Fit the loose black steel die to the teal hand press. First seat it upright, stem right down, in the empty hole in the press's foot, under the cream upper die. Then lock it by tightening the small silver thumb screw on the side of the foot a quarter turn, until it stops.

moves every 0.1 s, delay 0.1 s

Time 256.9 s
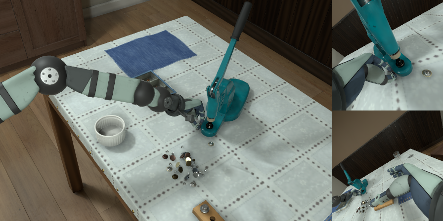C543 R542647309480515597598509519080t513490603i518589604m503589605r489590602e477667219 L533697438535593491445513417006t514474605i513448605m506463562r491466555e438629408

hold
hold
L497500501t497494498
L496495500t497496498i499498500
L494488500t497501499i499495500e494492504
L489480500t498506499i499492500
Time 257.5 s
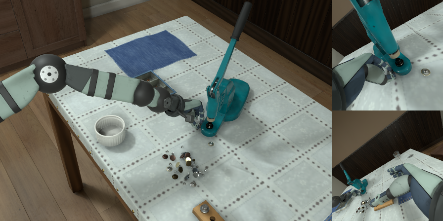C543 R542648309480515597598510519080t513490603i518589604m503589605r489590602e477667219 L532697437534594491445512417004t512472604i513448605m506463562r491466555e438628408

L482475497t500513500i500490500
L478473495t502516501i500489500
L478473494t502515501i500489500
L479476495t502513501i500489500
L484482497t501510500i500492500
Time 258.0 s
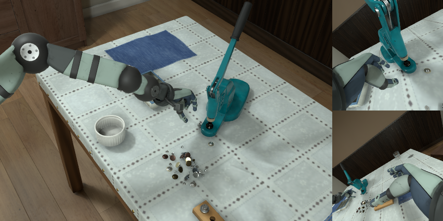C543 R542647309480515597598509519080t513490603i518589604m503589605r489590602e477667219 L522683435535593492445513417030t512489604i512431605m506463562r491466555e426613412

L489488498i500495500
L494494499
Lt500501500
hold
L499499500
